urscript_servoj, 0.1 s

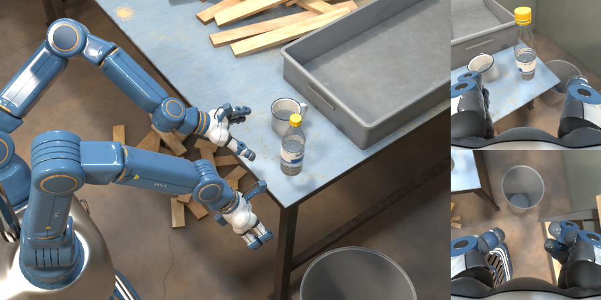R joints -62 11 -88 117 -20 25 92, 439 -400 212, 44 -24 -86, -26 -96 14, 56, tips 0 -40 110, 16 39 112, -15 39 112. L joints -2 54 37 101 42 -37 13, 603 -138 172, 78 -42 -47, -48 -88 0, 115, tips 0 72 116, 15 -71 118, -15 -70 118. Torso joints 79. Camera -79 -1062 1535, 35 52 -78, 82 -57 -2
servoj([-1.0829, 0.1863, -1.5300, 2.0473, -0.3461, 0.4281, 1.5985]) # right
rq_move(130) # right
set_thumb([0.000, -0.040, 0.110]) # right
set_index([0.016, 0.039, 0.112]) # right
set_middle([-0.015, 0.039, 0.112]) # right
servoj([-0.0294, 0.9339, 0.6533, 1.7677, 0.7248, -0.6412, 0.2203]) # left
rq_move(0) # left
set_thumb([0.000, 0.072, 0.116]) # left
set_index([0.015, -0.071, 0.118]) # left
set_middle([-0.015, -0.070, 0.118]) # left
set_torso([0.079])

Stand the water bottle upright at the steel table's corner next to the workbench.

halt
